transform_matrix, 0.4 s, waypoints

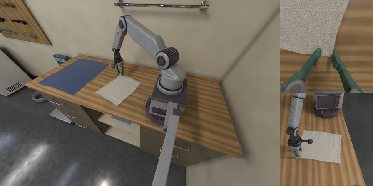R 437 -243 922, -1 0 -100, 96 -29 -1, 30. Camera 26 385 1426, 23 -65 -73, -94 -33 0
matrix: 0.293 0.956 -0.006 0.437 0.956 -0.293 0.002 -0.243 0.000 -0.006 -1.000 0.922; gripper: 0.030

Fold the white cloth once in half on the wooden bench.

matrix: 0.257 0.966 0.004 0.439 0.966 -0.257 0.002 -0.244 0.003 0.004 -1.000 0.915
